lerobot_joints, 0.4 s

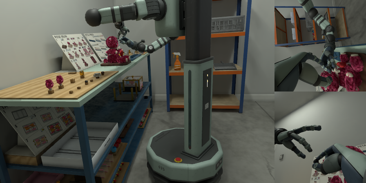R joints 55 31 86 84 -39 -30 -57, 501 50 966, -15 99 -3, 72 13 68, 4, tips 13 28 105, 13 52 106, 6 37 56, -8 35 50. L joints 79 58 108 132 39 19 -129, 477 72 1002, 70 -12 -71, -1 98 -18, 70, tips 16 -12 105, 18 -62 106, 4 -127 87, -15 -120 83. Torso joints 708. Base. Camera -676 1108 1026, 67 -68 -28, -72 -69 -7
{"right_j1.pos": 55.2, "right_j2.pos": 31.1, "right_j3.pos": 86.3, "right_j4.pos": 83.6, "right_j5.pos": -38.6, "right_j6.pos": -29.7, "right_j7.pos": -56.6, "right_grip.pos": 4, "right_thumb_x.pos": 12.5, "right_thumb_y.pos": 28.3, "right_thumb_z.pos": 104.7, "right_index_x.pos": 13.4, "right_index_y.pos": 52.0, "right_index_z.pos": 105.5, "right_middle_x.pos": 5.6, "right_middle_y.pos": 37.0, "right_middle_z.pos": 55.7, "right_ring_x.pos": -8.1, "right_ring_y.pos": 34.7, "right_ring_z.pos": 49.6, "left_j1.pos": 79.0, "left_j2.pos": 58.4, "left_j3.pos": 107.7, "left_j4.pos": 131.8, "left_j5.pos": 39.0, "left_j6.pos": 18.7, "left_j7.pos": -129.1, "left_grip.pos": 87, "left_thumb_x.pos": 15.7, "left_thumb_y.pos": -12.0, "left_thumb_z.pos": 104.8, "left_index_x.pos": 17.6, "left_index_y.pos": -61.9, "left_index_z.pos": 105.9, "left_middle_x.pos": 3.9, "left_middle_y.pos": -127.1, "left_middle_z.pos": 87.1, "left_ring_x.pos": -14.7, "left_ring_y.pos": -119.7, "left_ring_z.pos": 83.4, "t1.pos": 707.9, "forward.pos": 0.0, "left.pos": 0.0, "turn_left.pos": 0.0}

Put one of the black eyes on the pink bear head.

{"right_j1.pos": 55.2, "right_j2.pos": 32.1, "right_j3.pos": 85.5, "right_j4.pos": 85.5, "right_j5.pos": -40.4, "right_j6.pos": -26.4, "right_j7.pos": -61.3, "right_grip.pos": 0, "right_thumb_x.pos": 14.5, "right_thumb_y.pos": 34.3, "right_thumb_z.pos": 102.7, "right_index_x.pos": 14.1, "right_index_y.pos": 46.5, "right_index_z.pos": 104.1, "right_middle_x.pos": 5.5, "right_middle_y.pos": 36.9, "right_middle_z.pos": 56.4, "right_ring_x.pos": -8.1, "right_ring_y.pos": 34.2, "right_ring_z.pos": 50.0, "left_j1.pos": 80.4, "left_j2.pos": 59.6, "left_j3.pos": 110.1, "left_j4.pos": 129.3, "left_j5.pos": 41.2, "left_j6.pos": 14.0, "left_j7.pos": -128.8, "left_grip.pos": 86, "left_thumb_x.pos": 15.6, "left_thumb_y.pos": -11.9, "left_thumb_z.pos": 104.7, "left_index_x.pos": 17.4, "left_index_y.pos": -61.1, "left_index_z.pos": 105.9, "left_middle_x.pos": 3.9, "left_middle_y.pos": -127.2, "left_middle_z.pos": 86.9, "left_ring_x.pos": -14.6, "left_ring_y.pos": -119.0, "left_ring_z.pos": 84.1, "t1.pos": 708.5, "forward.pos": 0.1, "left.pos": -0.1, "turn_left.pos": 0.0}
